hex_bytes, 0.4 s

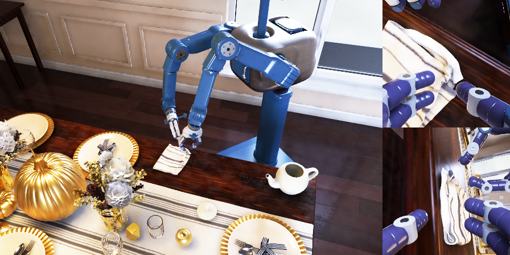R -96 1197 1210, 26 25 -93, -14 -95 -29, 38, tips 0 -28 145, 12 27 146, -12 27 146. L -41 1169 1116, -21 98 5, 97 20 15, 22, tips 0 19 145, 12 -20 146, -12 -20 146. Camera 1220, -1 68 73, 100 2 0

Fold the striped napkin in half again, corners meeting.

800800800800800800B268008008008008008008008008008078018DF80D80F97BD33800813808800800800800802804
